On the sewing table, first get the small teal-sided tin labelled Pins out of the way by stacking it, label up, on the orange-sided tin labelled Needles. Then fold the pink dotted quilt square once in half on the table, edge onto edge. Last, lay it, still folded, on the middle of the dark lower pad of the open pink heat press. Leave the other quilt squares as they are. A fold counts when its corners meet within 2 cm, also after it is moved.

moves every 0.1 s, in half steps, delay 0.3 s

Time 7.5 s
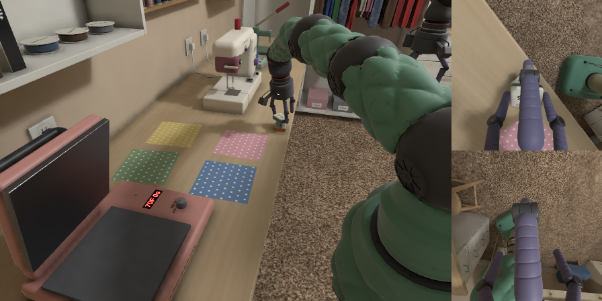C533 R648576468500600500588500547102e668465399 L557621499521597513587488453063e547532408

L499506496
L499516496
L497524497
L497524497500500500510
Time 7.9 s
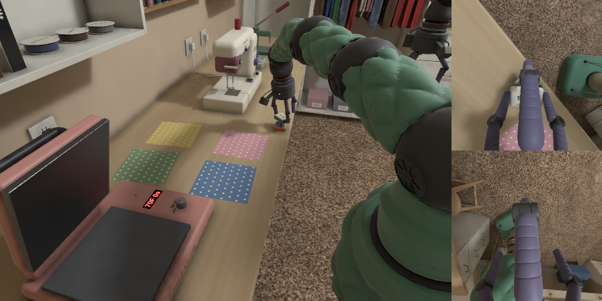C533 R648576468500600500588500547102e668465399 L558621499521597513587488452063e547532408

L497516497500500500505
hold
hold
hold
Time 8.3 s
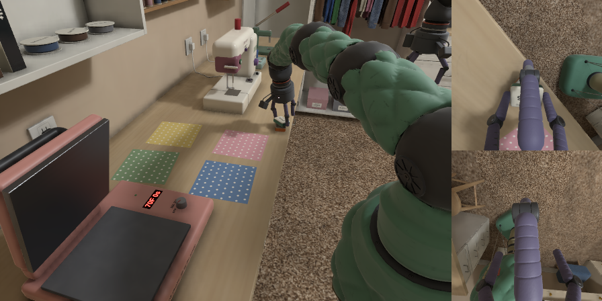C533 R648576468500600500588500547102e668465399 L557625499521597513587488452063e547535408

hold
L500496497500500500514
hold
hold
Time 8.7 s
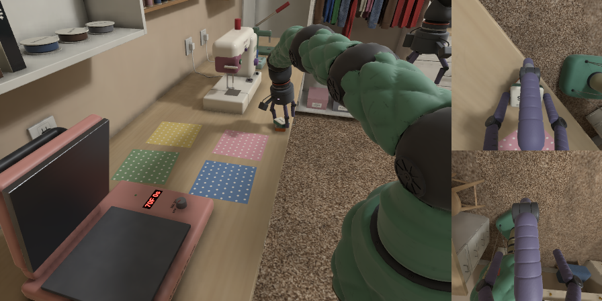C533 R648576468500600500588500547102e668465399 L557626499521597513587487452069e548537408

hold
hold
hold
hold
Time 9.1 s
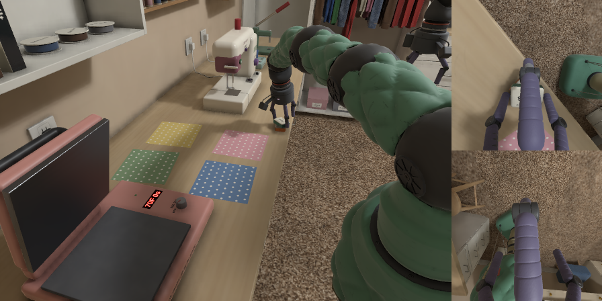C533 R648576468500600500588500547102e668465399 L557626499521597513587487452069e548537409

hold
L498476494
L496454493501500502500
L490432485501498504497
L479426473501496510492
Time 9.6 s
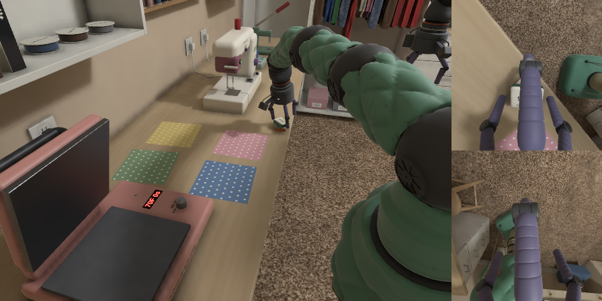C533 R648576468500600500588500547102e668465399 L557626499521597513587487452083e548537409

L465444456503492521500
L450466443503488534486
L443486431505486543500
L439494423504486547483
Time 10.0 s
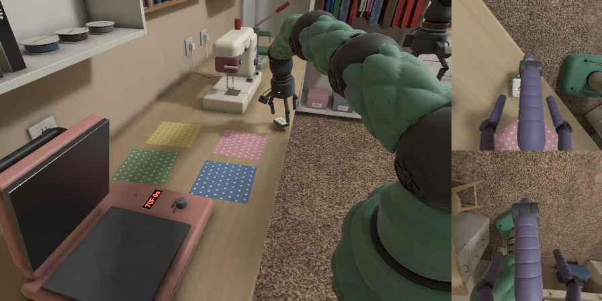C533 R648576468500600500588500547102e668465399 L556618498519597513587489452083e546528407

L436498420505484549500
L435500419505484549494
L435500419506484550500
L436500420506484550495e504468483
